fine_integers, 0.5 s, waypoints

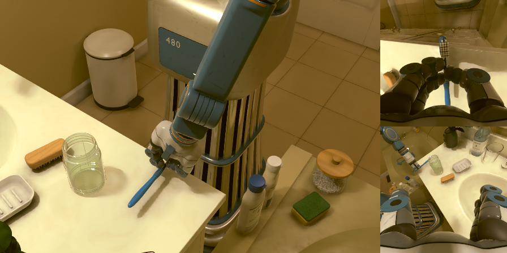R 505 -274 289, 35 74 -57, 77 -57 -27, 115, tips 0 -72 116, 15 70 117, -15 70 117. L 470 163 44, 2 -36 -93, -4 93 -36, 0, tips 0 12 107, 15 -8 111, -15 -8 111. Camera 923 528 733, -58 -40 -71, -58 81 2
50549,-27394,28933,-21592,-9087,-9045,11460,0,-7162,11576,1532,7044,11744,-1531,7044,11744,46971,16297,4364,-653,30798,-5734,0,0,1175,10701,1538,-755,11101,-1514,-757,11139

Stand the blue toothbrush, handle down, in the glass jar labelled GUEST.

50558,-27385,28934,-21592,-9090,-9049,11460,0,-7162,11576,1532,7043,11744,-1532,7043,11744,47006,16272,5531,-1005,30964,-6160,0,0,162,9922,1537,-146,10716,-1514,-43,10637
